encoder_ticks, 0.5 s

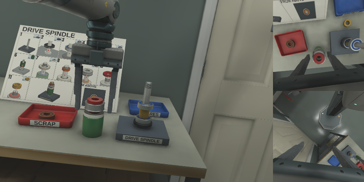R joints -9 145 31 133 -39 64 -129, 372 -238 1244, 0 0 -100, 0 100 0, 128. L joints 86 52 -92 106 -94 86 21, 585 303 963, 0 0 -100, -55 -84 0, 77. Torso joints 759. Base. Camera 79 562 1173, 76 -60 -26, -59 -80 13
1946,3699,2403,3559,1608,2779,580,128,3024,2637,1001,3252,978,3023,2288,77,759,0,0,2048

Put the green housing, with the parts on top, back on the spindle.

1947,3699,2403,3559,1608,2779,580,128,2975,2631,986,3240,933,2977,2287,77,759,0,0,2048
